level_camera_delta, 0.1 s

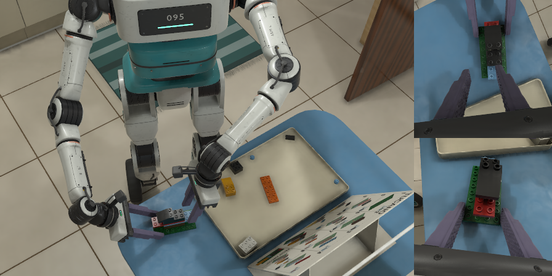R -113 1445 683, 71 68 18, 24 0 -97, 62. L -14 1353 684, -25 96 -9, -31 1 95, 44. Base. Camera 1462, 2 82 57, 100 -3 0

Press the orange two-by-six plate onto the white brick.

R500503501500500500490 L537505490496490513500
